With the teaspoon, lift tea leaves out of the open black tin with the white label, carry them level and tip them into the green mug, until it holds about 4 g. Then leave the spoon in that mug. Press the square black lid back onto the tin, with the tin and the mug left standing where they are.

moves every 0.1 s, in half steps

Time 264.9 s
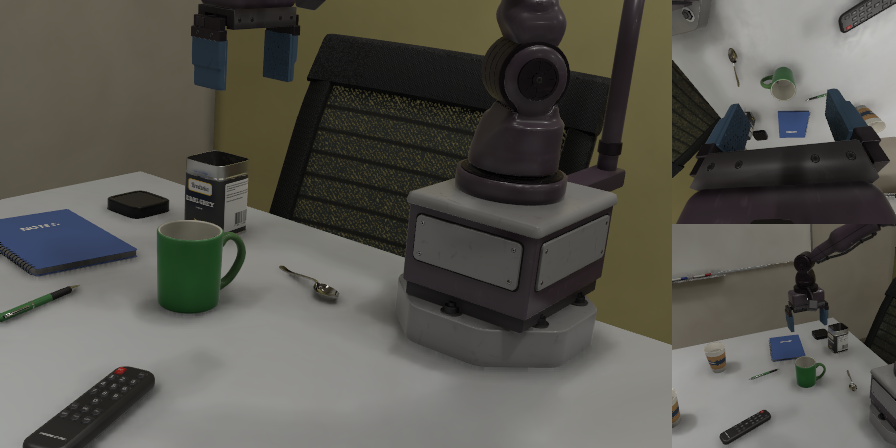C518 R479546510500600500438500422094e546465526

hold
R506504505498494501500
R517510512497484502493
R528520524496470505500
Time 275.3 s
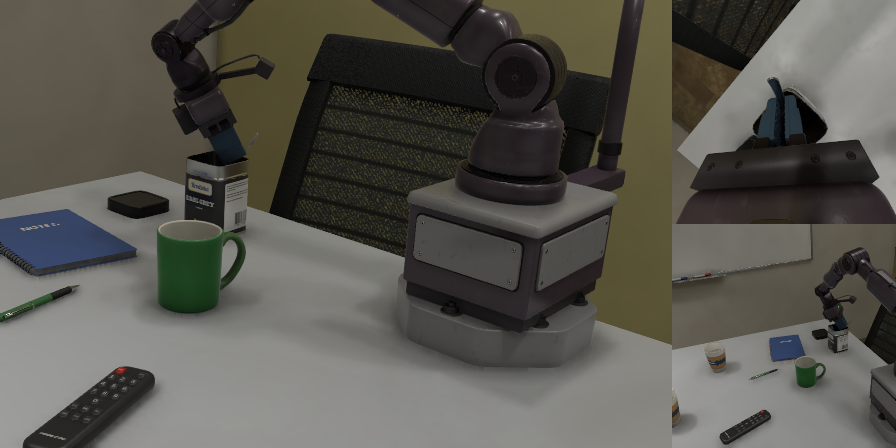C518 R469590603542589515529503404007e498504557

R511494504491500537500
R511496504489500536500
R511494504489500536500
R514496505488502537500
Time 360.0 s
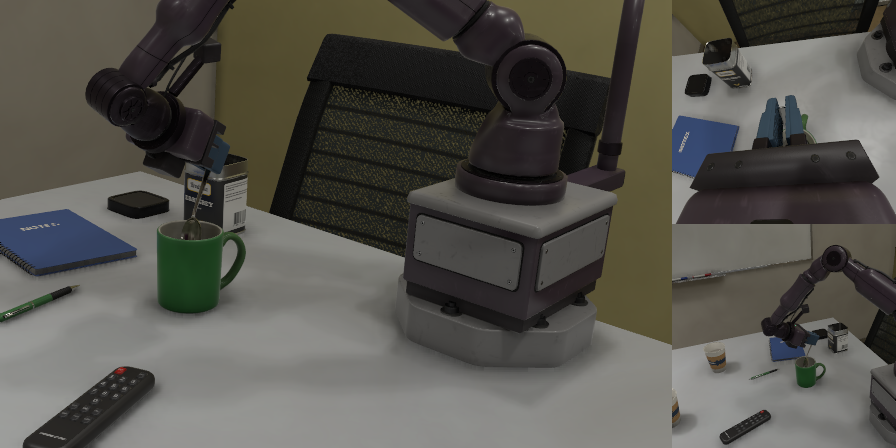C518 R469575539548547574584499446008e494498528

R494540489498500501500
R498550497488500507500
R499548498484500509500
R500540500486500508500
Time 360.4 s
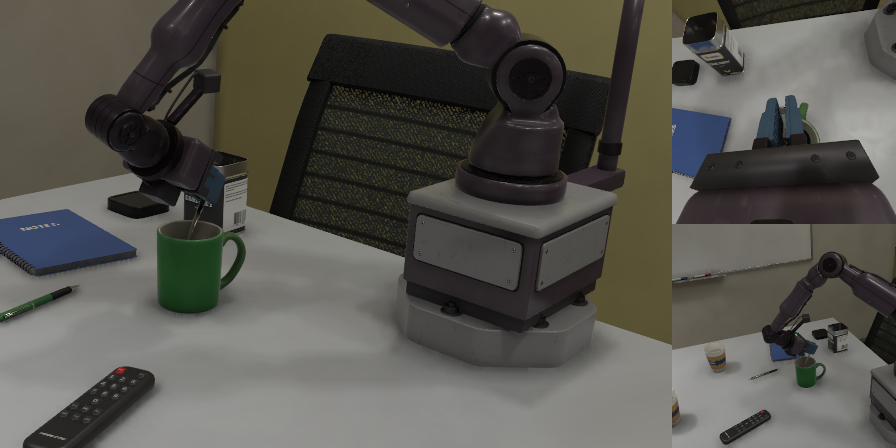C518 R468585538546555570584499446008e492503528

R501532502492500506500
R501524502495500504500
R501516502496500501500
R500508500
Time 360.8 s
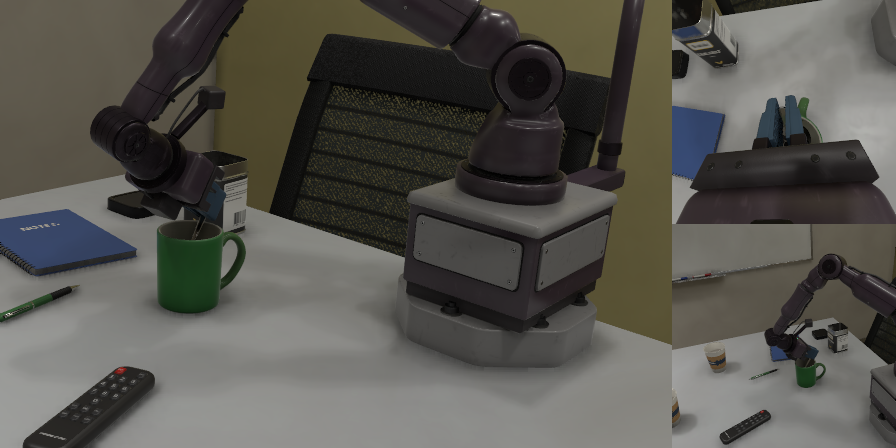C518 R468590539545559568584498446008e491504529

R500502500498500501500
hold
R500500500
hold
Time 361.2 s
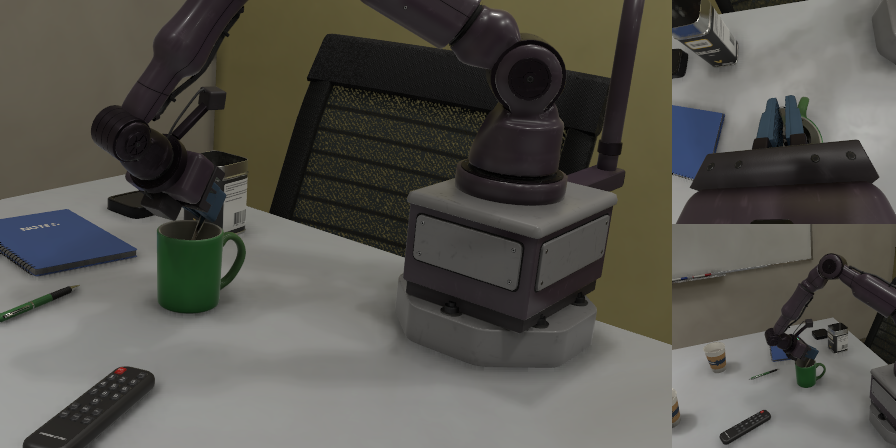C518 R468590539544559567584499446008e491504529

hold
hold
hold
hold
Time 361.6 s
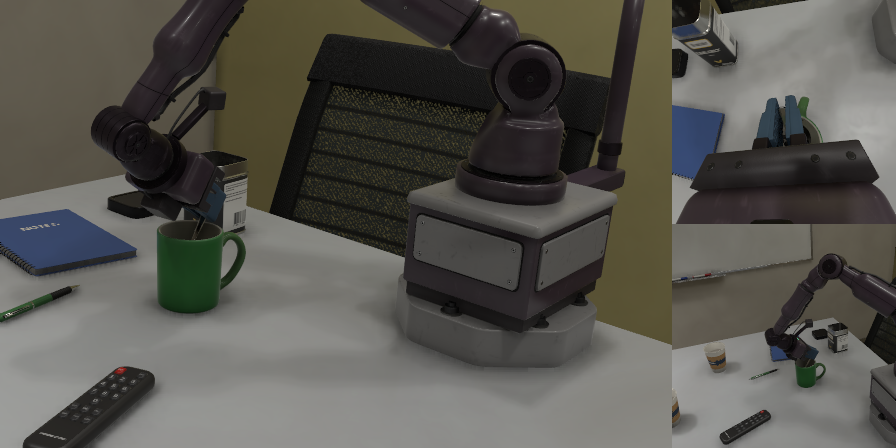C518 R468590538544559567584499446008e491504529

R500500500500500500515
R500500500500500500511
hold
hold
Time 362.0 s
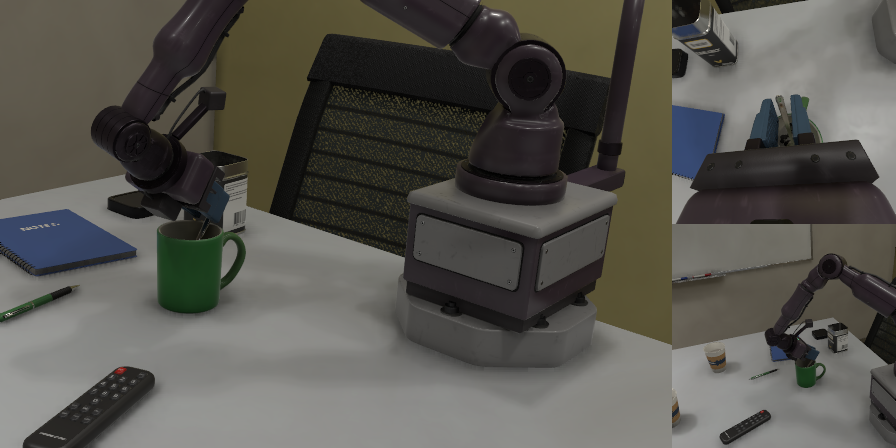C518 R468590538544559567584499446019e491504529

hold
R496494495
R493484488
R485468481
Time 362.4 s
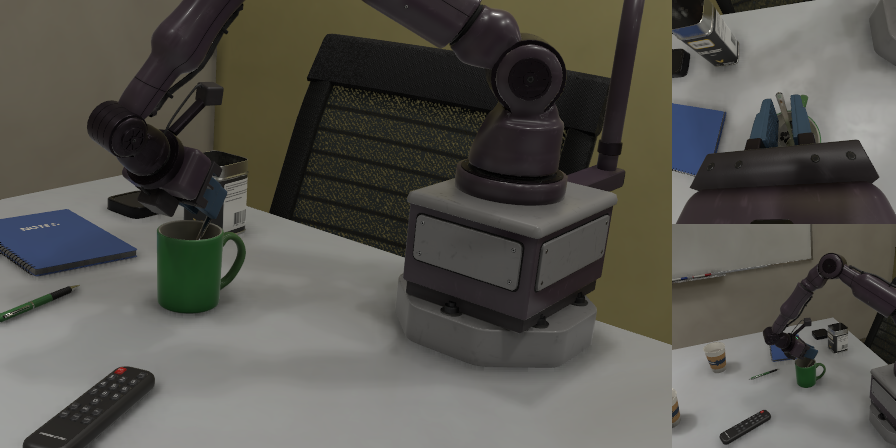C518 R467587537544559567584499446019e491504529

R476456475497498500512
R470456503484492499500
R465464544469486499512
R463472576460482500500
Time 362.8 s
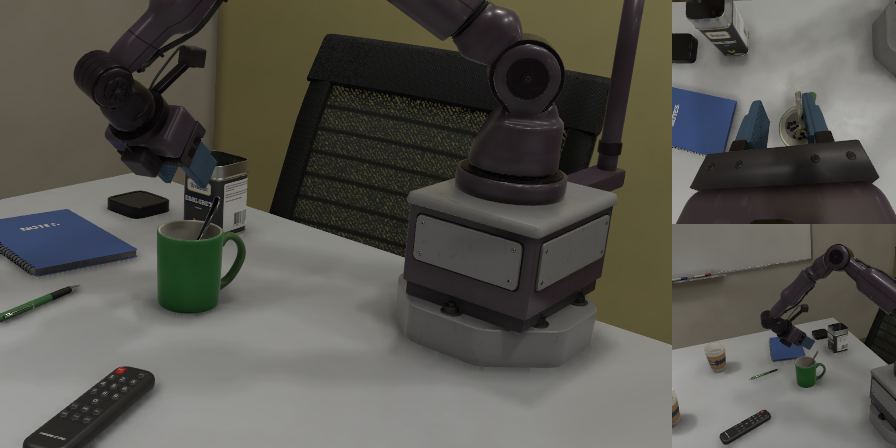C518 R460579541540569560588490453043e494498532

R462480589457478500510
R463488596460472500500
R464492598467466503508
R462496599475458504500e527496565
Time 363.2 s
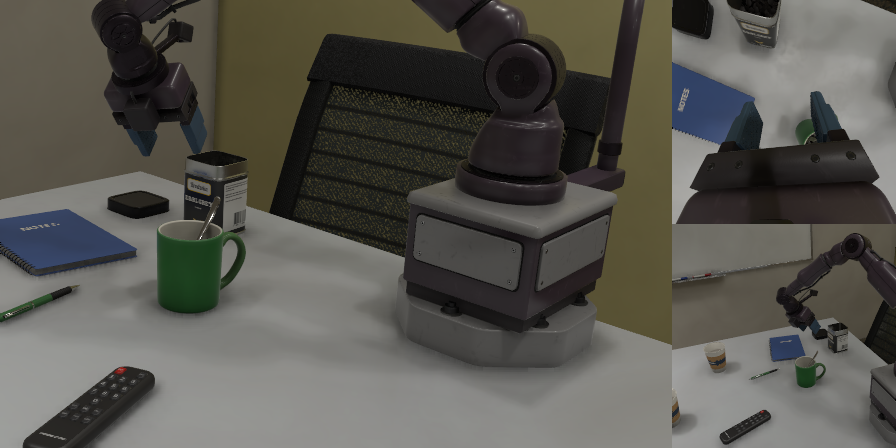C518 R452576562527584546596481478060e501494547

R462502599481454505508
R462506599486450505500
R461508600489448508508
R461508600490446510500
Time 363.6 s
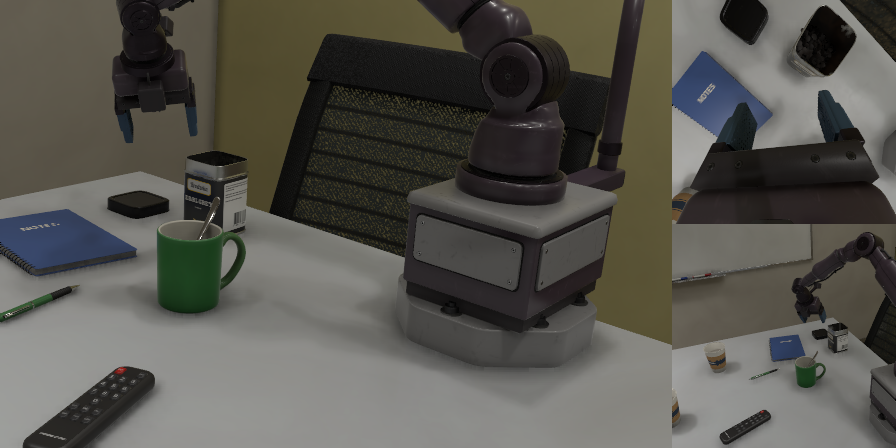C518 R444577583506590543598485517076e505495560

R459508599493446510508
R461508597493446510500
R461508597492446509507
R461516595492446509500
